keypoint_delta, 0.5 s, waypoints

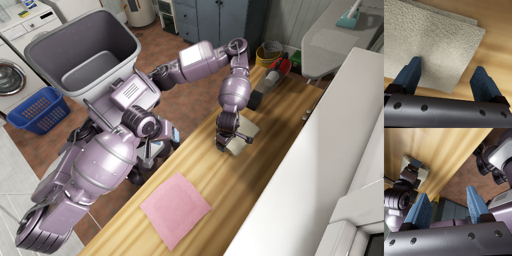R -146 551 340, 21 94 26, -98 22 3, 60. L 81 781 445, 4 100 6, -64 7 -77, 85. Camera 820, -9 82 56, 99 11 0

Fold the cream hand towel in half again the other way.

R500500500 L490483500506503506505496506
